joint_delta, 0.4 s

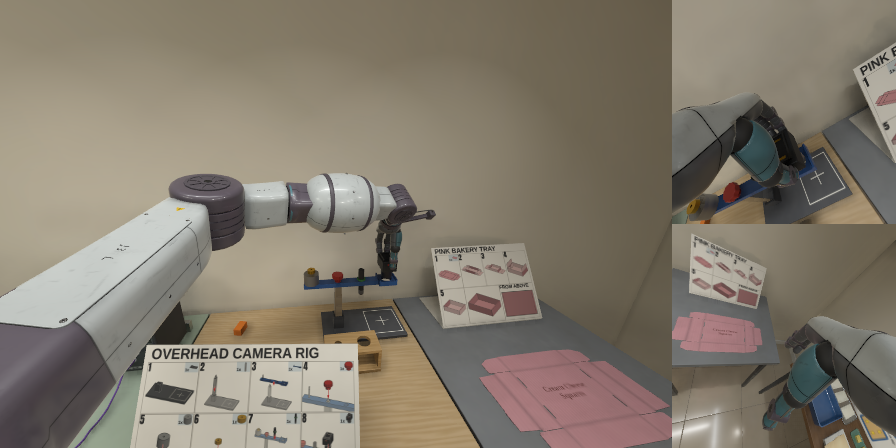R joints 34 94 15 101 91 -75 13, 619 -607 1245, 0 0 -100, 100 0 0, 119, tips 21 -13 152, 30 130 154, 6 130 155. L joints 131 29 -106 75 68 -74 81, 953 173 1100, 3 -3 -100, -86 -50 -1, 64, tips 22 -16 153, 30 -100 155, 5 -101 154. Torso joints 449. Base. Head 25 17. Camera 217 39 1451, 87 40 -30, 42 -91 0

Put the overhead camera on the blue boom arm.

R501499500500499499500500i500500500m500500500 L492501500503493504506485t502473496i500518498m500509498 B500500500
